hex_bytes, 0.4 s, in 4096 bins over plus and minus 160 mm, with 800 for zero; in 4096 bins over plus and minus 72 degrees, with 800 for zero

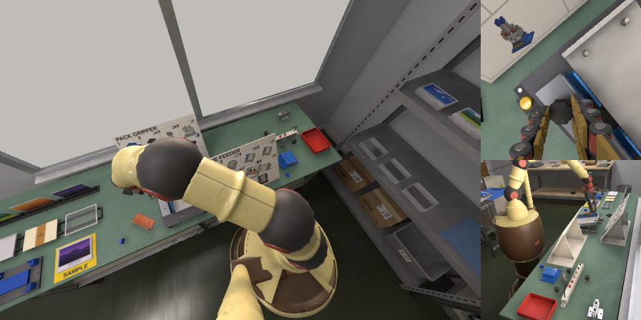R -425 822 281, -9 98 19, 97 13 -22, 26. Base. Camera 955, 1 88 47, 100 -1 0

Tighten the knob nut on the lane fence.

8017F17F68027FCCE7DF0800800800
